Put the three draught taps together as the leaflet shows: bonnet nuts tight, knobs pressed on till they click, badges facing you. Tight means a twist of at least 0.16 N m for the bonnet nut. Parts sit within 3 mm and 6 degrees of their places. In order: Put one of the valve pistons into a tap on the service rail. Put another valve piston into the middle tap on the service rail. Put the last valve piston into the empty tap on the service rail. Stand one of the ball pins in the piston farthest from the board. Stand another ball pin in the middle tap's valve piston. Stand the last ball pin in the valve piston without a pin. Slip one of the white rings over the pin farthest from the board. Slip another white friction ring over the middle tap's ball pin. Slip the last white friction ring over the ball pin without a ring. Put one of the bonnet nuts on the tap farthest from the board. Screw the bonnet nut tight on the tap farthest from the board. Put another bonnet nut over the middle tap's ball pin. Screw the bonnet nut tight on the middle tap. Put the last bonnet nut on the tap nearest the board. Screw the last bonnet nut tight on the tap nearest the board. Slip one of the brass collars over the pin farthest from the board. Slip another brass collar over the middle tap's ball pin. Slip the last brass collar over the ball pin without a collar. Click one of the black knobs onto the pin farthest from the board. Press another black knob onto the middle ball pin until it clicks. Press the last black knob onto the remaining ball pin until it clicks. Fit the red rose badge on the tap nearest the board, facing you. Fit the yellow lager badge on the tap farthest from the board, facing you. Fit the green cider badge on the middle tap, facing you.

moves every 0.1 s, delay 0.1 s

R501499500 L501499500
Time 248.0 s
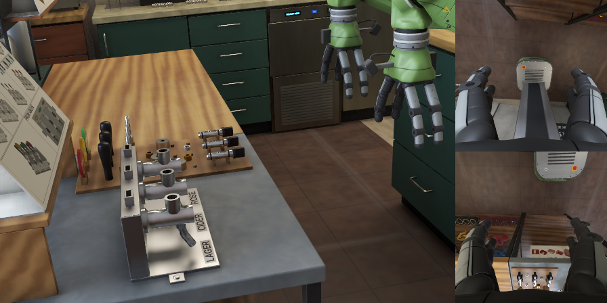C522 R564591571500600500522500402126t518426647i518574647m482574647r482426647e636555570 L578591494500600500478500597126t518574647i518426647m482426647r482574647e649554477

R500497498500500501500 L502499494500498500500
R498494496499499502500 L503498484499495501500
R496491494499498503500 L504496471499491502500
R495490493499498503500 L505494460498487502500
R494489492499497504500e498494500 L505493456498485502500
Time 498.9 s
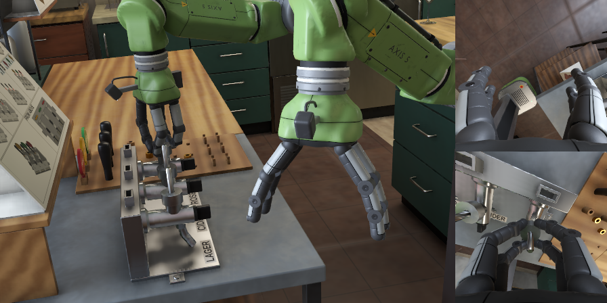C522 R464592493501600500465500594009t519488645i518512645m482507643r482495642e533539526 L522581397492598482408500539126t518574647i518426647m482426647r482574647e586555444

R501498501500552500500t499520489i500471483m500479488r500516491
R500498501500552501500r500516492
R500498501501552501500t498518491i500473485m500481490r500514493
R500498501501551501500t498517492i500474486m500482490r500513494
R500498501501551501500
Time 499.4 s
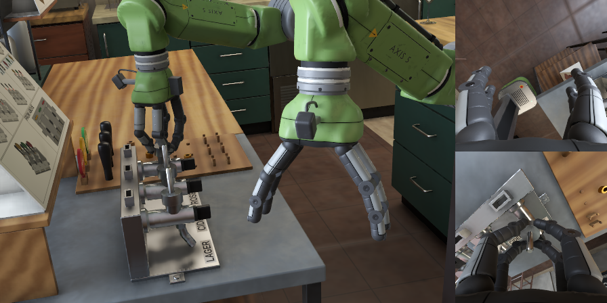C522 R464592493501600500558500581008t520488645i518512645m482506643r482495642e533543526 L522581397492598482408500539126t518574647i518426647m482426647r482574647e586555444

R499498502501552500500t498516492i500475487m500483491r500512495
R499498502500551500500i500477487m500484491r500511495
R500498503501551501500t498515492i500477488m500485492r501509496
R500498503501552501500t498514493i501478489m501486493r501508497
R500498504501552500500i501478488m501487493r501508497
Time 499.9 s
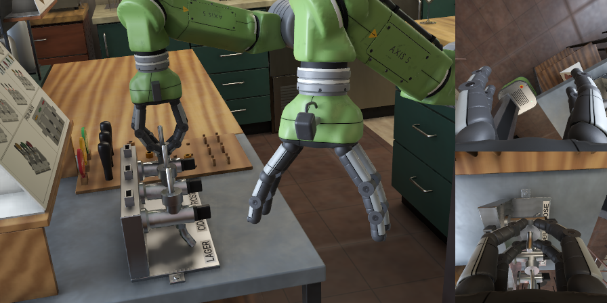C522 R464592492500600500600500496008t520488645i518512645m482507643r482495643e532546525 L522581397492598482408500539126t518574647i518426647m482426647r482574647e586555444

R500498504500551500500i501478488m501487493r501507497
R501498504500551500500m501487493r501507497
R501498504501552500500i501478489r501506498
R501498504501552499500i501479489m501487494r501506498
R502498504500552500500
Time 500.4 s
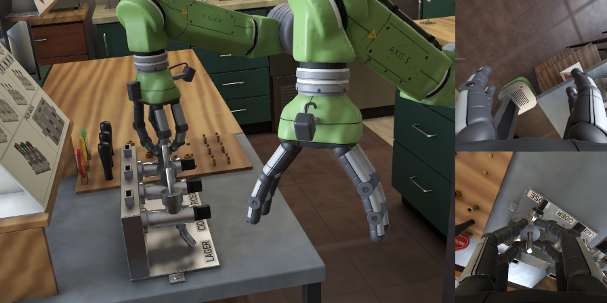C522 R464592492500600500560500420008t520488645i518512645m482507643r482495643e532548525 L522581397492598482408500539126t518574647i518426647m482426647r482574647e586555444

R503498504500552500500
R503498504500551499500t498513494i501480490m501487494r501504499
R503498504500551499500i501480490m501488494r501504499
R504498503500552499500t498512494i501481490m501488494r501502500
R504498503500552499500i501481490m501489494r501501500
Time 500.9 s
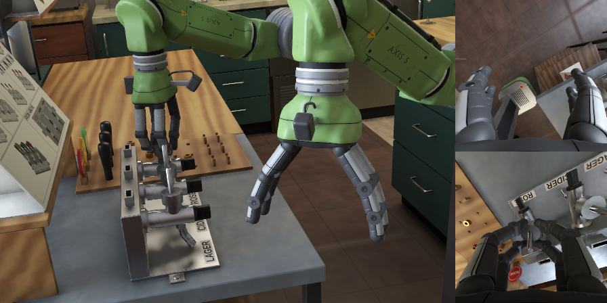C522 R463592493500600500467500406009t520488645i518513646m482507644r482495643e531550525 L522581397492598482408500539126t518574647i518426647m482426647r482574647e586555444

R504498502500552499500t498511495i501482491m501490495r501500501
R504498502500551500500i501482491m501490495r501500501
R504498502500551500500i501482491m501490495r501500500
R503498501500552499500t499509496i501486493m501492496r501500500
R503498501500552500500t499503499i500494498m500497499
